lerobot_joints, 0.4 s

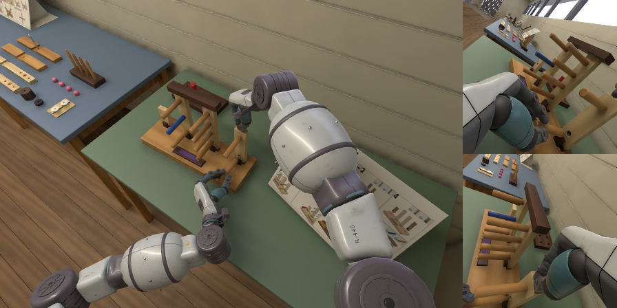R joints 138 -2 -97 38 110 -58 -9, 979 202 1008, -1 1 -100, 67 74 0, 0, tips 19 51 152, 25 63 155, 9 56 78. L joints 79 42 -55 114 -16 -87 155, 861 227 859, 93 -19 -31, -21 -98 -1, 6, tips 21 -44 153, 34 -67 154, 9 -73 154. Torso joints 285. Base. Camera 440 16 1637, 54 23 -81, 35 -94 -3
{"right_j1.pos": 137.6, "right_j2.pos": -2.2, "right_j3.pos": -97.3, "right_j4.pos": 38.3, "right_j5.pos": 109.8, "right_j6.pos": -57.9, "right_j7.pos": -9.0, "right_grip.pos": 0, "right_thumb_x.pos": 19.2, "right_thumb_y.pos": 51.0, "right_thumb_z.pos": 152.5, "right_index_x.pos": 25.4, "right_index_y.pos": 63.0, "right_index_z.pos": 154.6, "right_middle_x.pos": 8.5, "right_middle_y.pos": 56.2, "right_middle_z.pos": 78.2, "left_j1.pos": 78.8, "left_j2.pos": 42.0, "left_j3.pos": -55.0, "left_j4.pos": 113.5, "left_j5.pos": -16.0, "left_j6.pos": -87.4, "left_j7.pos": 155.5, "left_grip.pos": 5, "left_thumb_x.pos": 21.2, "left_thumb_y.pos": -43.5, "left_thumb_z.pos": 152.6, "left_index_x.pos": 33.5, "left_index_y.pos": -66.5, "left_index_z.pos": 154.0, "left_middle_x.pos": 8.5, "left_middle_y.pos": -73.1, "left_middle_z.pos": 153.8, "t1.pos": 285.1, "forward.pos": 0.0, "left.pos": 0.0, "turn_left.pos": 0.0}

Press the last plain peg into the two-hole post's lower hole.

{"right_j1.pos": 136.3, "right_j2.pos": -2.7, "right_j3.pos": -97.7, "right_j4.pos": 37.3, "right_j5.pos": 109.4, "right_j6.pos": -57.4, "right_j7.pos": -9.9, "right_grip.pos": 0, "right_thumb_x.pos": 24.4, "right_thumb_y.pos": 77.4, "right_thumb_z.pos": 141.2, "right_index_x.pos": 30.1, "right_index_y.pos": 35.9, "right_index_z.pos": 142.0, "right_middle_x.pos": 8.6, "right_middle_y.pos": 56.2, "right_middle_z.pos": 78.1, "left_j1.pos": 78.7, "left_j2.pos": 41.7, "left_j3.pos": -55.0, "left_j4.pos": 112.6, "left_j5.pos": -16.0, "left_j6.pos": -86.7, "left_j7.pos": 155.6, "left_grip.pos": 0, "left_thumb_x.pos": 21.2, "left_thumb_y.pos": -53.8, "left_thumb_z.pos": 149.5, "left_index_x.pos": 32.8, "left_index_y.pos": -64.1, "left_index_z.pos": 153.1, "left_middle_x.pos": 8.2, "left_middle_y.pos": -65.0, "left_middle_z.pos": 150.5, "t1.pos": 284.4, "forward.pos": -0.1, "left.pos": -0.1, "turn_left.pos": 0.0}
